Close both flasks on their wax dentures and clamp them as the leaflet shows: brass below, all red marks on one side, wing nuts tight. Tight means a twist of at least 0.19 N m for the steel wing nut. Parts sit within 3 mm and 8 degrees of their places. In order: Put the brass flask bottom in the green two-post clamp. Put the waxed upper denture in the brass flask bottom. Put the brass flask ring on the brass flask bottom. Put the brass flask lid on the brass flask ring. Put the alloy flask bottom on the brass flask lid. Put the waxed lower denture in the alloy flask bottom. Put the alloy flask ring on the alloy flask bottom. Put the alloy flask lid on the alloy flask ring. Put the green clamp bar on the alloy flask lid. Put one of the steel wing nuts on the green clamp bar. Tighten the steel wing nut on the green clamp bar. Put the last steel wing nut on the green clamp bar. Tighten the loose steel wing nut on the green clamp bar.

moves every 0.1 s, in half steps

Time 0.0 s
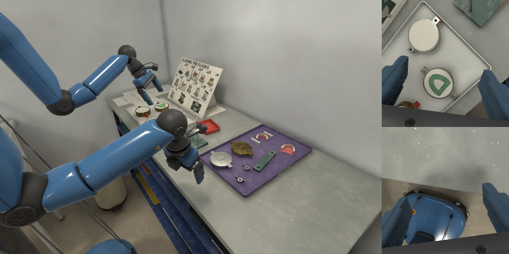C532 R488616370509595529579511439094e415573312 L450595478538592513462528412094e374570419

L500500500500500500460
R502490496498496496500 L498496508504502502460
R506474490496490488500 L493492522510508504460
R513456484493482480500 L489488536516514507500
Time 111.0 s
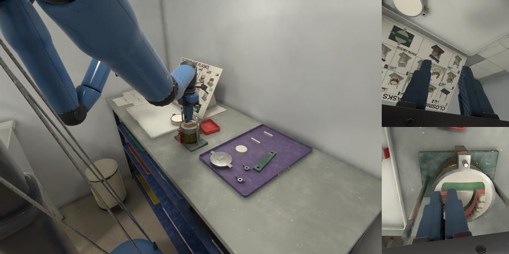C532 R488617458495600498570503429008e473548382 L434574492526582550412499548038e389574406

R504504500492502498500
R506506498486504495500
R502502500490502498500
hold
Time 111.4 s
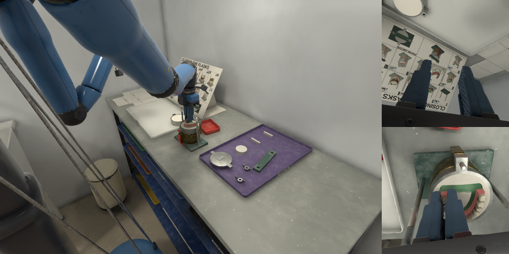C532 R488618458496600491569496428008e474543386 L434574492526582550412499548038e389574406

hold
hold
hold
hold
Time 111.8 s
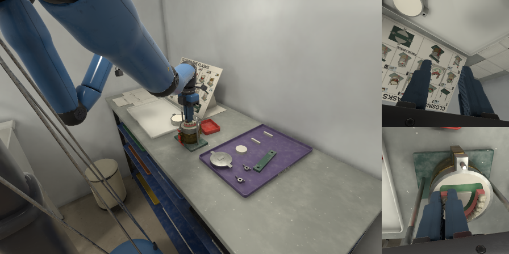C532 R488618458496600491569496428008e474543387 L434574492526582550412499548038e389574406

R500500500498502498500
R500502500
R500508500
R500512500
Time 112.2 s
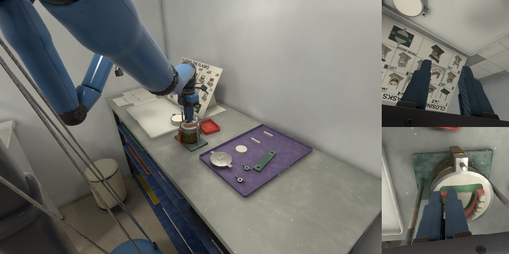C532 R488619458497600491568495427008e474543387 L434574492526582550412499548038e389574406

R500508498
hold
hold
R500500500500500500515 L500500500500500500496
hold
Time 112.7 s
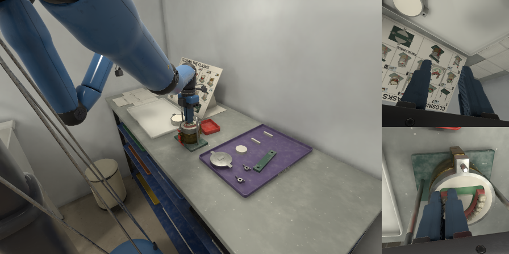C532 R488620458497600491568495427008e474542388 L434574492526582550412499548038e389574406

hold
L500498500500500500506
hold
hold
hold
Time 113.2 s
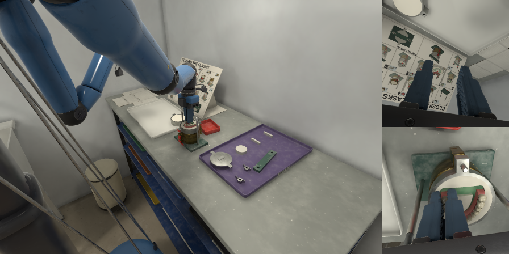C532 R488620458497600491568495427008e474542388 L434574492526582550412499548034e389574406

hold
hold
L500500498
R500488500
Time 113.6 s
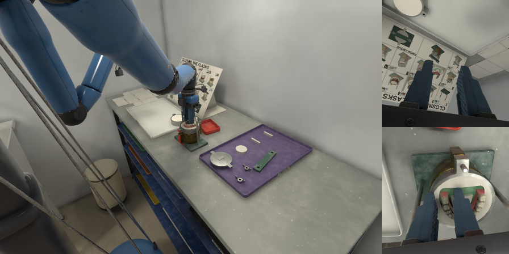C532 R488620458497600491568495427023e474542388 L434574492526582550412499548034e389574406

R500468502
R502454500504502500500 L506504502496496498500
R504448492510506496500 L520514507490486494500
R507452482518510495500 L536526513482476489500
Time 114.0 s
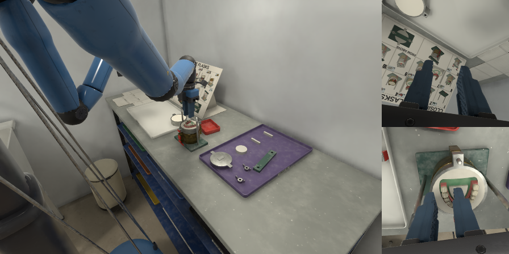C532 R489610458498600495567497425023e473547383 L436576493526583549410502544034e390573407

R507468472526512493500 L551538520475464485500
R507480466530514493500 L563548522471456483500
R507484466530514493500 L565556524470452487500
R507484464530514493500 L559564524476450493500
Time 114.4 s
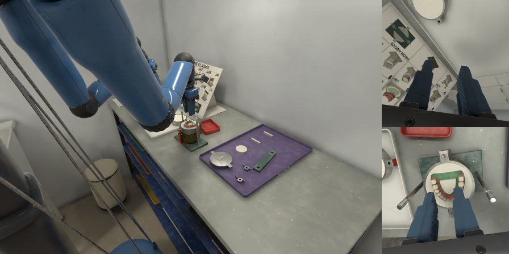C532 R490604451504599517559511420023e470561365 L449586498521590538402519511034e398571417

R508484458530516495500 L549574524486454503500
R510482446528520497500 L541580520492458512500
R511480430524524501500 L537580517497460516500
R513482416518528505500 L535580517501460518500
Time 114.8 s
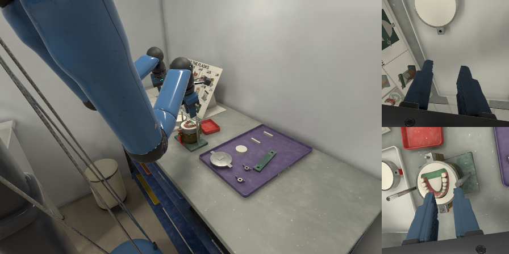C532 R493600439510593536547527416023e466570345 L459604503502594535404511476034e407568424

R514486406510532506500 L535580517503460518500
R514492400504534508500 L531580519505464516500
R514496398502534510500 L521580523506472512500
R514500400502534508500 L509572522504482508500
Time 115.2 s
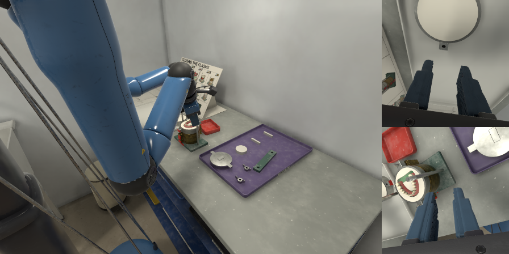C532 R496598418514591538523534409023e461574326 L466622508481592535413501451034e419561432

R512506400502532506500 L499556520502490504500
R509508410504528504500 L493536514
R509506432504522502500 L494514506
R506504456502516502500
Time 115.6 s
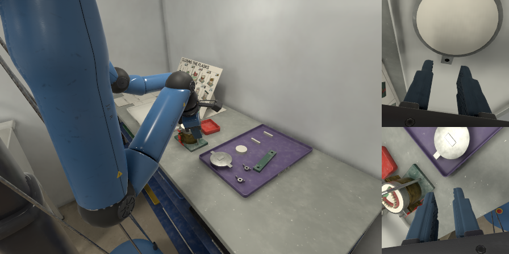C532 R498599399518591537502538407023e454573310 L465631511477591535415500447034e423558436

R503504480
R502502496500502500500 L500502500
hold
hold
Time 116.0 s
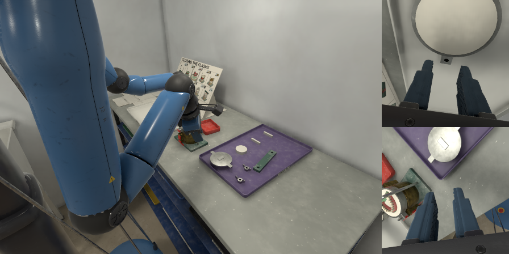C532 R499599396519591537499538408023e453573308 L465631511478591535415500447034e423558436

L496512506
L492526512
L491534516
L491536516
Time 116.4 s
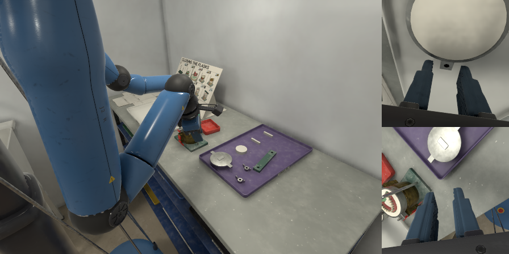C532 R499599396519591537499538408023e453573308 L464636513478591535415500447034e424556439

L491530514500498500500
L496522510
L498510504
hold
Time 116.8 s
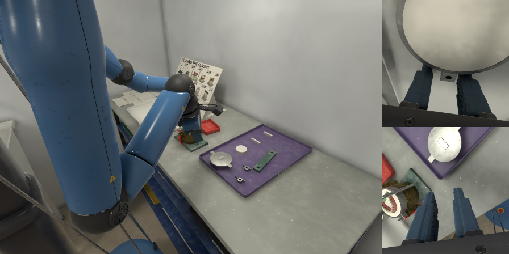C532 R499600396519591537499538407023e453573308 L463641515477591535416499446034e427552442

hold
hold
hold
hold
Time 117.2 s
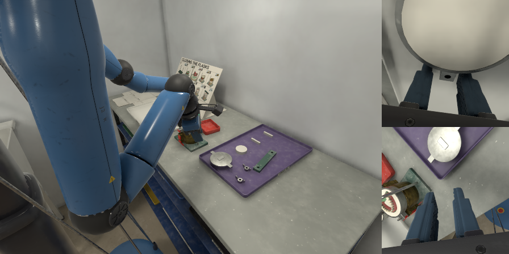C532 R499599396519591537499538408023e453573308 L463641515477591535416500446034e427552442

hold
L500500498
hold
hold
hold
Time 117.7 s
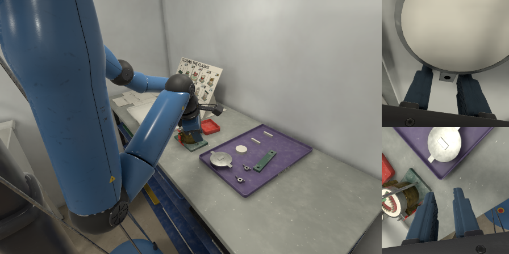C532 R499599396519591537499538408023e453573308 L463641515477591535416500446034e427552442

L500500500500500500466
hold
hold
hold
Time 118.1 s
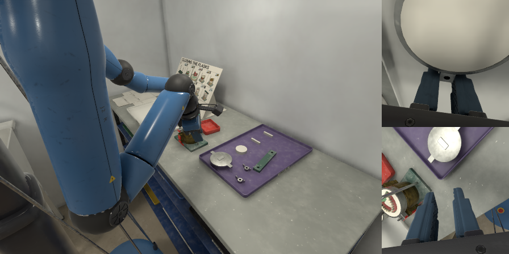C532 R499599396519591537499538407023e453573308 L463641515477591535416500446020e427552442

hold
hold
L500490500
L498472500
L498460500
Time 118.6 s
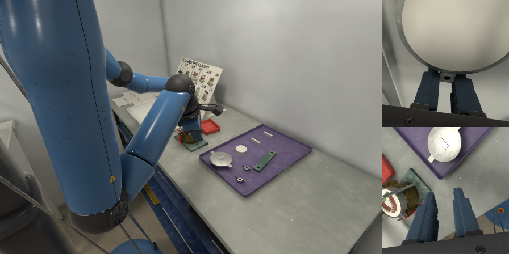C532 R499600396519591537499538407023e453573308 L463639515477591535416500446020e425554441

L500456500
L500466498
L500484498
hold
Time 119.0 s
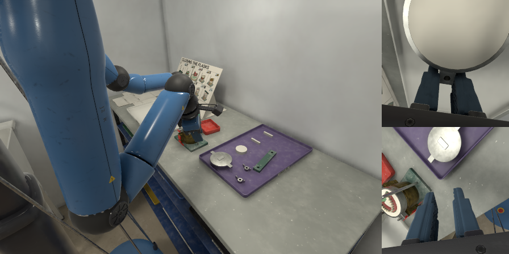C532 R499599396519591537499538408023e453573308 L462632514477591535416500446019e423557438

hold
hold
L500510502
L500522502
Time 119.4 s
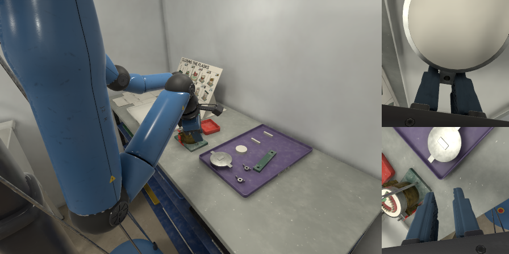C532 R499599396519591537499538407023e453573308 L463633515477591535416500446019e423556439

L500526500
L502528500
L502526500
L500524498
